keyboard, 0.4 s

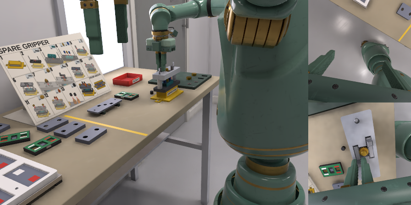R 18 286 1156, 0 100 0, 86 0 -51, 9. L -83 77 532, 0 100 0, 26 0 97, 110. Base. Camera 400, -1 35 94, 100 4 0

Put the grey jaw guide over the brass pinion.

R> a1 z15
